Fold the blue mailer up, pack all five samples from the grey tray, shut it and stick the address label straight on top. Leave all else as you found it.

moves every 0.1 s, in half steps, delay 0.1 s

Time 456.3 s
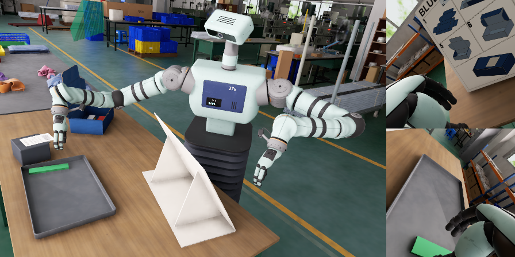C524 R384641498502600501516500401042t512512605i518566605m503567605e421616577 L571631450500600500557500582032t512483604i518439605m504438605e656589489

R481516474499468503500
R478530473500470500500
R476544474500472500500
R483546482499484503500
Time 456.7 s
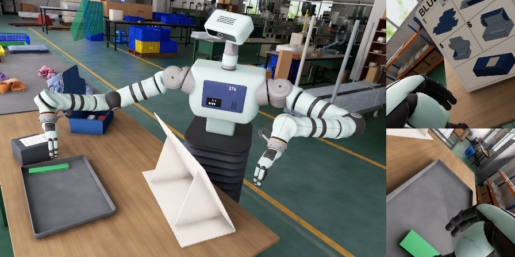C524 R379647492502600501540500408042t512512605i518566605m503567605e420613562 L571631450500600500557500582032t512483604i518439605m504438605e656589489

R493540492
R497520499501500502500
R501502502
hold
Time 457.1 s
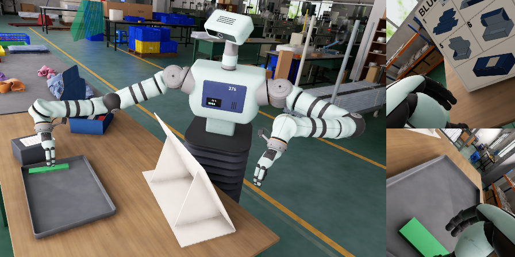C524 R377655490502600501544500410042t512512605i518566605m503567605e421612554 L571631450500600500557500582032t512483604i518439605m504438605e657589489

hold
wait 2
R502496503
hold
hold
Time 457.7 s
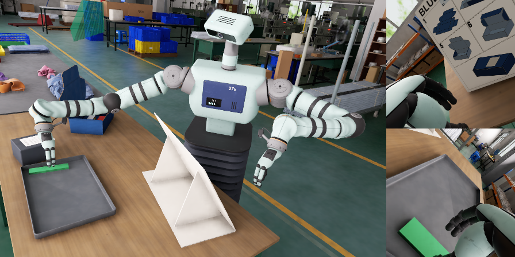C524 R377655490501600501544500410042t512512605i518566605m503567605e421612554 L571631450500600500557500582032t512483604i518439605m504438605e657589489

hold
R502514503
R501532506
R503528505
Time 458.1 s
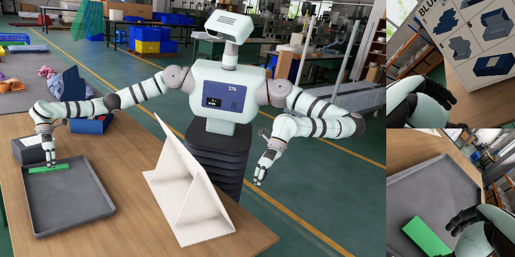C524 R377657490501600501544500410042t512512605i518566605m503567605e421613554 L571631450500600500557500582032t512483604i518439605m504438605e657589489

R501516502
R501508502
R503502501
hold
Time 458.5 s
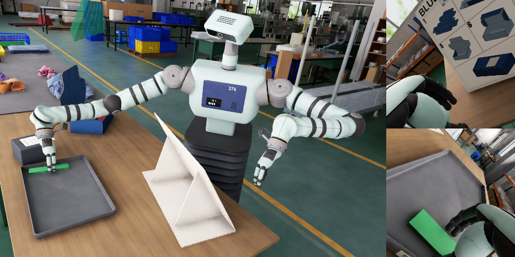C524 R377662491501600501544500410041t512513605i518566605m503567605e422614552 L571631450500600500557500582032t512483604i518439605m504438605e656589489

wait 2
Rt500506500i500495500m500495500
hold
Rt500506500i500495500m500495500
Rt500505500i500495500m500495500
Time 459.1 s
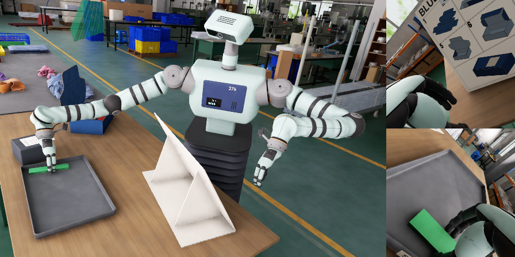C524 R377662491501600501544500410033t512517605i518563605m503563605e422614552 L571631450500600500557500582032t512483604i518439605m504438605e657589489

Rt500504500i500495500m500495500
Rt500499500i500499500m500497500
Rt501506498i500497499m500499499
Rt501513497i500494499m500498499
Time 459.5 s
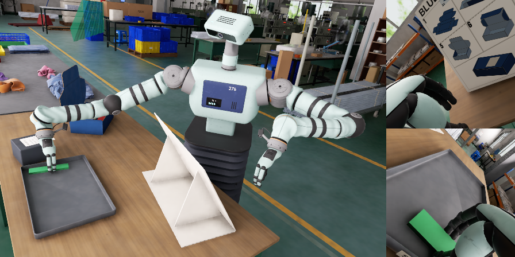C524 R377662491501600501544500410030t512517605i518560606m503560606e422614552 L571631450500600500557500582032t512483604i518439605m504438605e656589489

Rt502518495i500490497m500496498
Rt501516496
Rt501516496i500489497m501494498
R503492501
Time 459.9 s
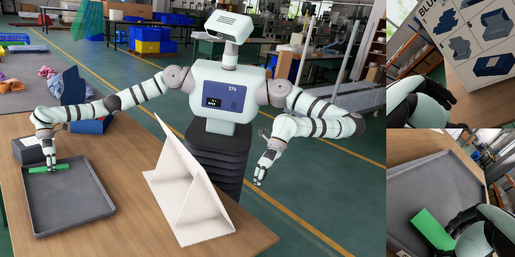C524 R377662491501600501544500410027t513520604i518560605m503560605e422614552 L571631450500600500557500582032t512483604i518439605m504438605e656589489

R504488503
R502484503
R501478502
R503464501
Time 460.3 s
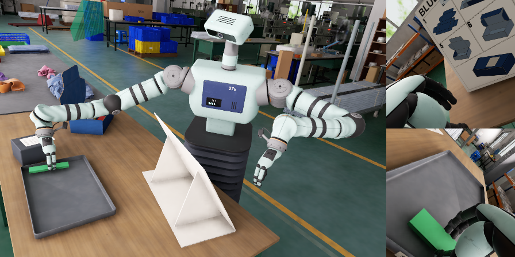C524 R377660491501600501544500410027t513520604i518559605m504560605e422614553 L571631450500600500557500582032t512483604i518439605m504438605e656589489

R507444501
R511432508500506500500
R516428521498516501500
R522438531500526500500e497512568
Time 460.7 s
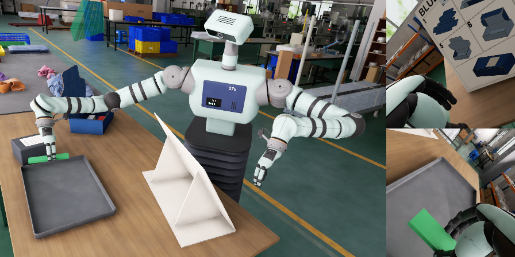C524 R378648491500600501541501409027t513520604i518559605m504560605e420612557 L571631450500600500557500582032t512483604i518439605m504438605e656589489

R524458535499532498500
R524472535499534498500
R522474536499536498500
R522474536499536498500
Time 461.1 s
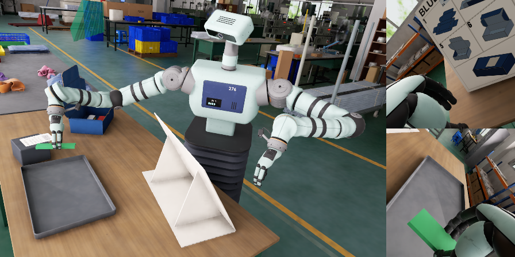C524 R383639499500600501517501401027t513520604i518559605m504560605e420615573 L571631450500600500557500582032t512483604i518439605m504438605e657589489

R522476536499534498500
R522480538500534500500
R519484542500534500500
R516490544502534499500
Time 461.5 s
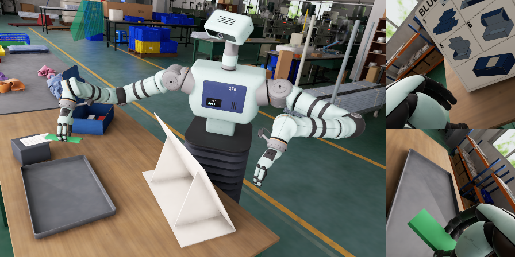C524 R387635507500600500489500401027t513520604i518559605m504560605e422615588 L571631450500600500557500582032t512483604i518439605m504438605e656589489

R512496546501534497500e520508544
R512500546499534498500
R511500544500536500500
R510500547500536500500
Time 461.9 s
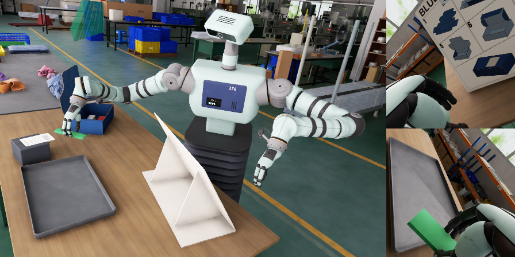C524 R390635517501600499463500407027t513520604i518559605m504560605e427617599 L571631450500600500557500582032t512483604i518439605m504438605e656589489

R512498546500534500500
R512498546502534499500t503516496
R511500549502534499500
R509500552500534500500e526504534
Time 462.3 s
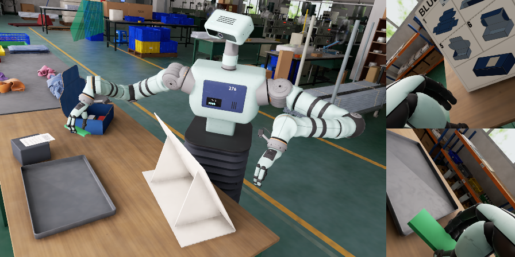C524 R392635527501600499439500421027t513520604i518559605m504560605e432617608 L571631450500600500557500582032t512483604i518439605m504438605e656589489

R503498558500536500500e528506533
R499498567502536499500e529502536
R495500576502534499500
R492498580502534499500
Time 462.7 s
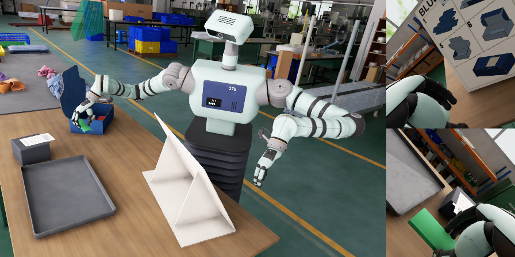C524 R392636541501600499420500440027t514520604i518559605m504560605e438618617 L571631450500600500557500582032t512483604i518439605m504438605e656589489

R492498580501534502500
R492498580501534502500
R494496579502536499500
R494496579502536499500e535498526
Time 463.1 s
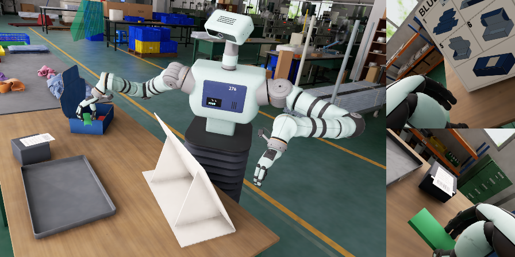C524 R390636558500600499407500464027t514520604i518559605m504560605e447617626 L571631450500600500557500582032t512483604i518439605m504438605e656589489

R495496581500536500500
R494500588500532500500t500516496
R495504597503524501500
R496506603503516501500e559504527
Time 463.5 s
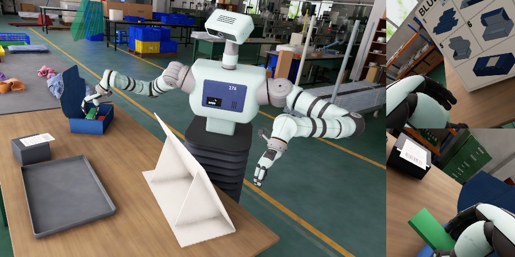C524 R388636577500600499401500488027t514520604i518559605m504560605e456617633 L571631450500600500557500582032t512483604i518439605m504438605e656589489

R499508608500510500500e561506523
R501506596500508500500e554502518
R502502570e536500512
R501500543503502501500
